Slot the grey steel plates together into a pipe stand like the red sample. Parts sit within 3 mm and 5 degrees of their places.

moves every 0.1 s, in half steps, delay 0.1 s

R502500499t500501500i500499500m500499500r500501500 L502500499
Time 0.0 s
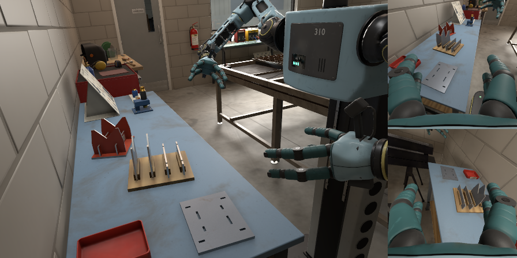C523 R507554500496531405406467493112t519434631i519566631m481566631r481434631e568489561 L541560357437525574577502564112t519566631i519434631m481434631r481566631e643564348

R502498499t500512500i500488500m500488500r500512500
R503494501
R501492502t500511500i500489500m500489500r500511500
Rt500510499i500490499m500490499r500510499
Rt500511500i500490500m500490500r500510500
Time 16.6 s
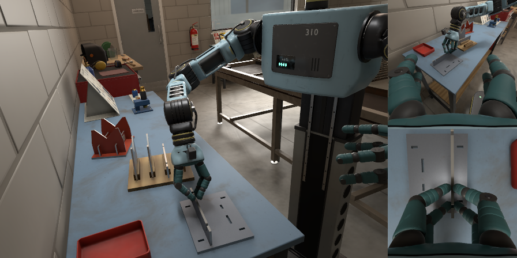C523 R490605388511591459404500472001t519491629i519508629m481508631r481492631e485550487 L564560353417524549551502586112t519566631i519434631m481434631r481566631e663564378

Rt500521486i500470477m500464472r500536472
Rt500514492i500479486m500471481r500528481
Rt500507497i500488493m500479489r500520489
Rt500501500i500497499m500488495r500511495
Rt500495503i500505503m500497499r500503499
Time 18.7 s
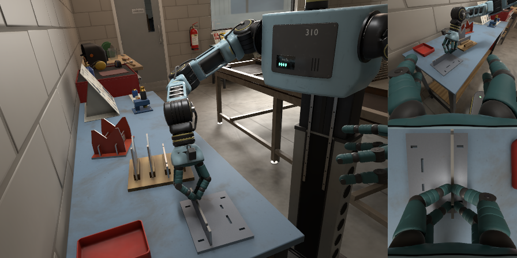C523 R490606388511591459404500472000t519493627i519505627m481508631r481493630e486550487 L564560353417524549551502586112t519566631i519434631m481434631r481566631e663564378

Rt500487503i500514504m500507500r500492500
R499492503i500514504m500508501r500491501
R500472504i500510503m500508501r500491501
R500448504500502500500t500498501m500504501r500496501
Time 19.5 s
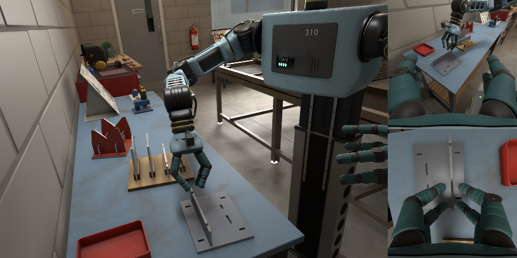C523 R490595389509591459402500478020t519482631i519518631m481516631r481484631e483546489 L564560353417524549551502586112t519566631i519434631m481434631r481566631e663564378

R489448531503546498500i500499500
R489456531503548498500t499501500
R489464531503550498500
R489470531505550497500t500501500i500499500
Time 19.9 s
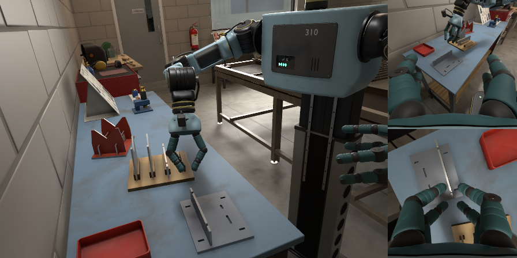C523 R488585394499591459400501504017t519483631i519517631m481516631r481484631e482543493 L564560353417524550551502586112t519566631i519434631m481434631r481566631e663564378

R489476531505550497500
R489484531503548498500
R489492531503548498500
R487496532503548498500
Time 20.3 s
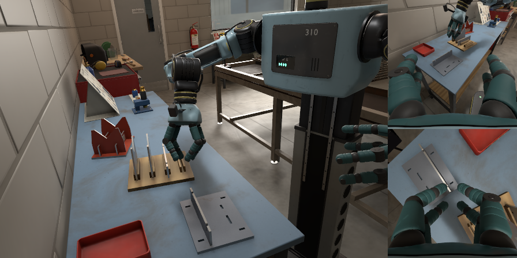C523 R485581399489592463405502532015t519484631i519516631m481516631r481484631e481542495 L564560353417524549551502586112t519566631i519434631m481434631r481566631e663564378

R487498532503548498500
R489500531503550498500
R489500531502550496500
R489500531502548496500
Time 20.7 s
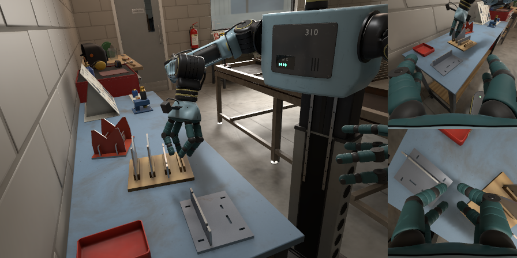C523 R483580404481593468418503558015t519484631i519516631m481516631r481484631e481542496 L564560353417525549551502586112t519566631i519434631m481434631r481566631e663564378

R489498531502548496500
R489498531502548496500
R489498531502550496500
R489500531501550497500
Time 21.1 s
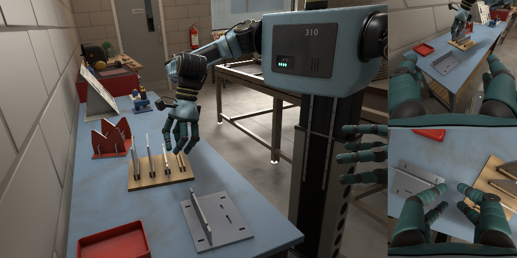C523 R481580409475594476438504578015t519484631i519516631m481516631r481484631e481542497 L564560353417525549551502586112t519566631i519434631m481434631r481566631e663564378

R489500531501550497500
R489500531501548497500
R487500532500548496500
R486498530500548496500
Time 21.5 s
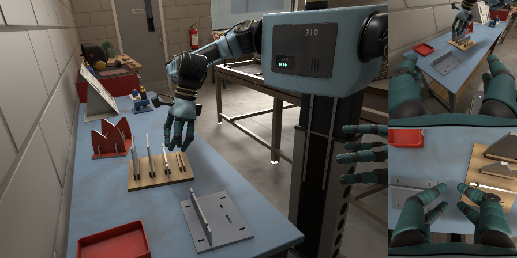C523 R479580414471594483463505593015t519484631i519516631m481516631r481484631e481543497 L564560353417525549551502586112t519566631i519434631m481434631r481566631e663564378

R486498530500550496500
R488498529500550496500
R489500531501550497500
R489500531499548498500e496490505
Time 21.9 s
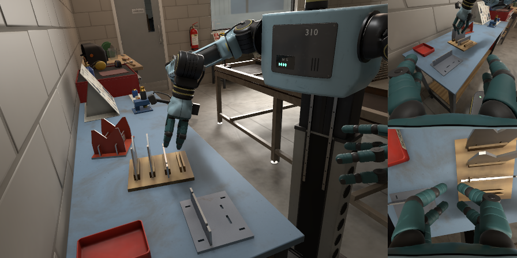C523 R476580419470595491491506599015t519484631i519516631m481516631r481484631e482543498 L564560353417525549551502586112t519566631i519434631m481434631r481566631e663564378

R487500532499548498500e494482509
R487498532498548497500e490472511
R487498532498548497500e494478509
R486498530498550497500e493478512
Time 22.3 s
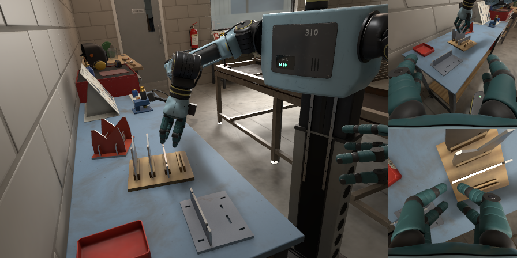C523 R474580424470596499520507598015t519484631i519516631m481516631r481484631e481541500 L564560353417525549551502586112t519566631i519434631m481434631r481566631e663564378

R486500530498550497500e495480510
R486500530496550498500e496482512
R487498532496548498500e495478515
R489498531496548498500e496480512
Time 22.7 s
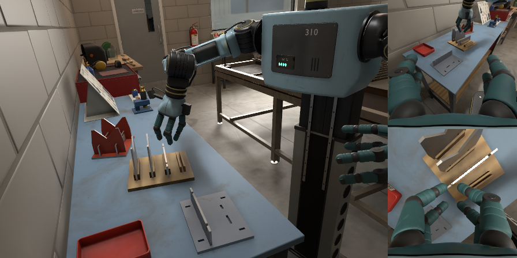C523 R472581429473596506547508588015t519484631i519516631m481516631r481484631e480538502 L564560353417525549551502586112t519566631i519434631m481434631r481566631e663564378

R487498532497548499500
R486500530497548499500
R486500530497548499500e498486515
R486500530496550498500e498484515
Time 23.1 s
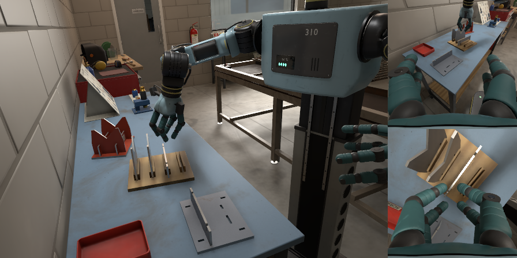C523 R470580434476596511570509571015t519484631i519516631m481516631r481484631e480535504 L564560353417525549551502586112t519566631i519434631m481434631r481566631e663564378

R487498532497550499500
R489498531497550499500
R489498531496548500500
R488500529496546500500
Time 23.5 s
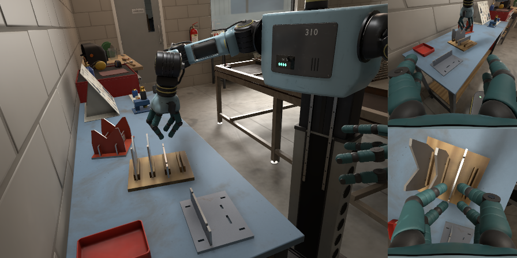C523 R467580439480597515587510548015t519484631i519516631m481516631r481484631e479533507 L564560353417525549551502586112t519566631i519434631m481434631r481566631e663564378

R490500525497538499500
R491498520498530501500
R496498512
hold
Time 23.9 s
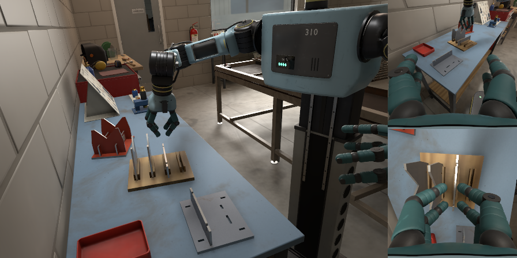C523 R465580443484597517596511525015t519484631i519516631m481516631r481484631e480534510 L564560353417525549551502586112t519566631i519434631m481434631r481566631e663564378

R502500503500502500500
hold
hold
R501502502
R501516502
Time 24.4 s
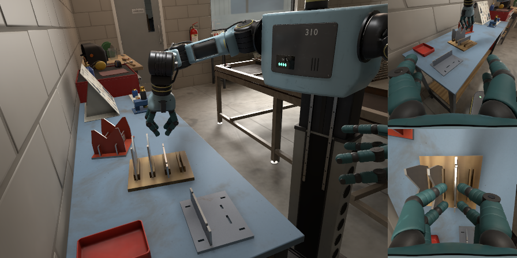C523 R465580444485597518597511522015t519484631i519516631m481516631r481484631e480534510 L564560353417525549551502586112t519566631i519434631m481434631r481566631e663564378

R501536502498500501500
R501562502
R501582502
R502588503
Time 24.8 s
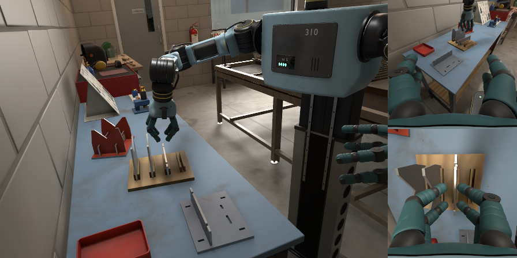C523 R465587444485597517597511522015t519484631i519516631m481516631r481484631e480535511 L564560353417525549551502586112t519566631i519434631m481434631r481566631e663564378

R502582503
R502568503
R501552502
R501532502
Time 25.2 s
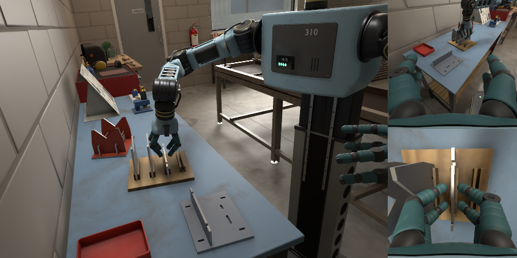C523 R465601444485597517597511522015t519484631i519516631m481516631r481484631e482540510 L564560353417525549551502586112t519566631i519434631m481434631r481566631e663564378

hold
hold
hold
hold
hold
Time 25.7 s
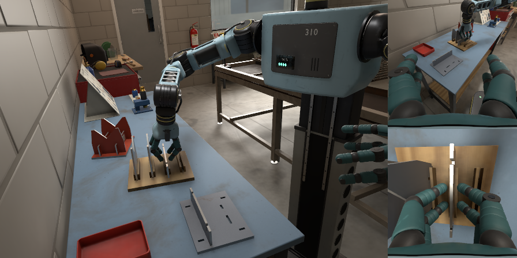C523 R465604444484597517597512522015t519484631i519516631m481516631r481484631e482541510 L564560353417525549551502586112t519566631i519434631m481434631r481566631e663564378

R501500502t500504500i500495500m500494500r500505500
R501502502
Rt500504500i500495500r500505500
Rt500504500i500495500m500494500r500505500
Rt500504500i500495500m500494500r500505500
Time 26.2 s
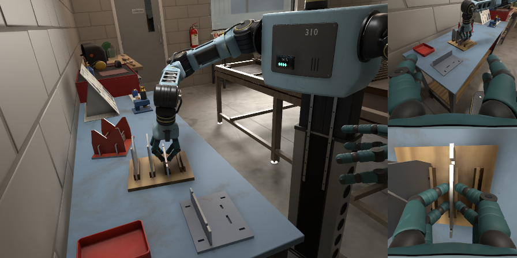C523 R465604444484597517597512522007t519488631i519511631m481511631r481489631e482542510 L564560353417525549551502586112t519566631i519434631m481434631r481566631e663564378

R501500502t500504500i500495500m500494500r500505500
Rt499500500i500499499m500498499r500502499
Rt500509495i500484492m500483491r500517491
Rt500519489i500471481m500469479r500531480
Rt500525484i500463471m500462470r500539470
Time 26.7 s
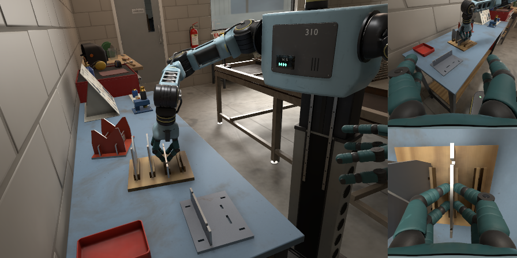C523 R465604444484597517597512522001t519491631i519508631m481508632r481491631e482542510 L564560353417525549551502586112t519566631i519434631m481434631r481566631e663564378

Ri500464472
hold
Rt500523486i500465473r500537471
hold
hold
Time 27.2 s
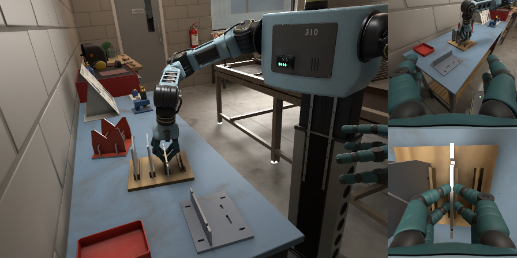C523 R465604444485597517597512522000t519492629i519507630m481507631r481492631e482542510 L564560353417525549551502586112t519566631i519434631m481434631r481566631e663564378

R499498503
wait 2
R501478502
R501456502
R500426500
R500404500
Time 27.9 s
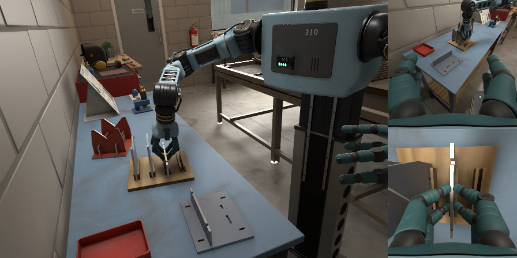C523 R465602444485597517597512522000t519492629i519507630m481507631r481492631e482541511 L564560353417525549551502586112t519566631i519434631m481434631r481566631e663564378

R500384500
R503376501e488456496
R503386501e488450496
R501408502e490452495
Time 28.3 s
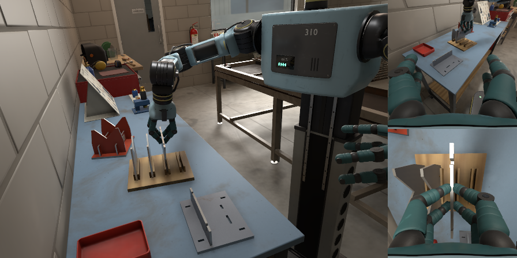C523 R465585444484597517597512522000t519492629i519507630m481507631r481492631e480535511 L564560353417525549551502586112t519566631i519434631m481434631r481566631e663564378

R501442502e493468497
Re496482498
hold
hold
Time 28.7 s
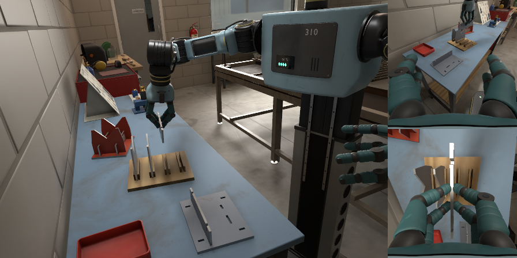C523 R465573444484597517597512522000t519492629i519507630m481507631r481492631e479529511 L564560353417525549551502586112t519566631i519434631m481434631r481566631e663564378

hold
R506498498500494500500
R511498491500484500500e498490497
R517498482499472498500e496482490
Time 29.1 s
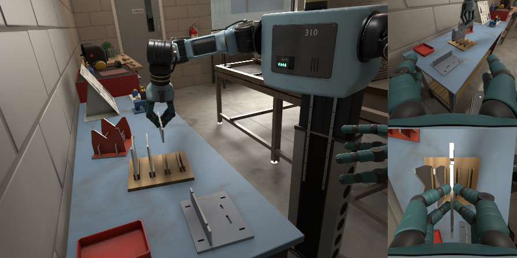C523 R465573444484597517597512523000t519492629i519507630m481507631r481492631e479529510 L564560353417525549551502586112t519566631i519434631m481434631r481566631e663564378

R520496475499462498500
R523496473499456498500
R525496472500454500500
R527498471500452500500
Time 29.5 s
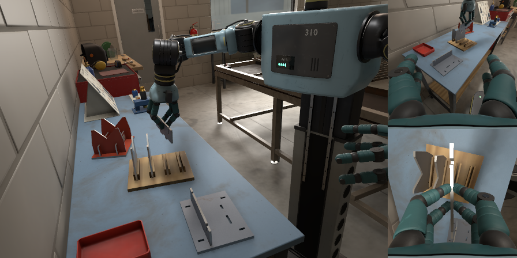C523 R468573439482597513589511544000t519492629i519507630m481507631r481492631e479526509 L564560353417525549551502586112t519566631i519434631m481434631r481566631e663564378

R526498469500452500500
R526498469499452498500
R526496469499452498500
R526496469502452499500
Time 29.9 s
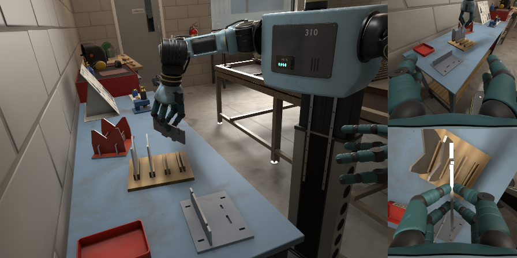C523 R472573434479597508574511567000t519492629i519507630m481507631r481492631e478527506 L564560353417525549551502586112t519566631i519434631m481434631r481566631e663564378

R524496471502452499500
R524498471500452500500
R524498471499454498500
R525498472500454500500
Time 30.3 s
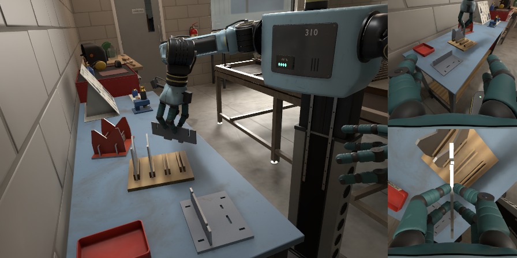C523 R476573428478598503552510585000t519492629i519507630m481507631r481492631e478527503 L564560353417525549551502586112t519566631i519434631m481434631r481566631e663564378

R526496469500452500500
R526496469500452500500
R524498471500452500500
R524498471500452500500
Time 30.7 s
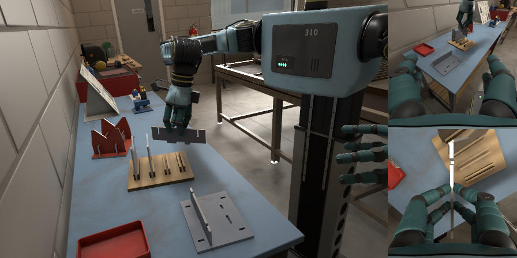C523 R480573423478598497527509596000t519492629i519507630m481507631r481492631e478527500 L564560353417525549551502586112t519566631i519434631m481434631r481566631e663564378

R524498471500452500500t500522487m500463470r500537470
R525496472500452500500
R525498472500452500500
R524498471500454500500
